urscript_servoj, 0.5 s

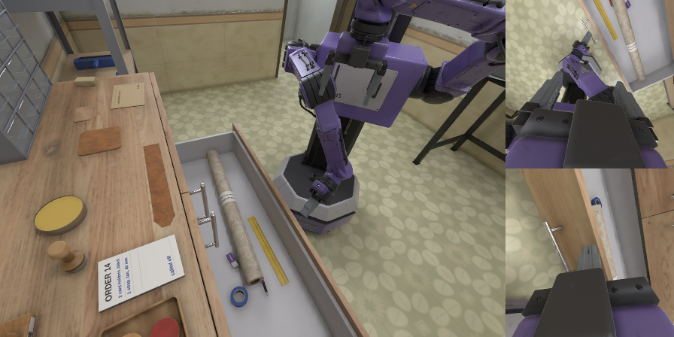R joints 99 -22 31 97 33 91 -117, 459 -37 181, 74 -35 -57, 34 -54 77, 1. L joints 136 5 79 74 94 121 -154, 422 -53 642, 0 0 -100, 0 -100 0, 94. Torso joints 471. Camera 981 -84 899, -66 -22 -72, -37 93 5
servoj([1.7328, -0.3884, 0.5472, 1.6883, 0.5685, 1.5916, -2.0346]) # right
rq_move(252) # right
servoj([2.3730, 0.0876, 1.3865, 1.2851, 1.6367, 2.1157, -2.6882]) # left
rq_move(0) # left
set_torso([0.471])

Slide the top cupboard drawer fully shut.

servoj([1.7551, -0.3799, 0.5644, 1.7088, 0.5715, 1.5990, -2.0425]) # right
rq_move(240) # right
servoj([2.3855, 0.0783, 1.3864, 1.2593, 1.6329, 2.1418, -2.7136]) # left
set_torso([0.420])
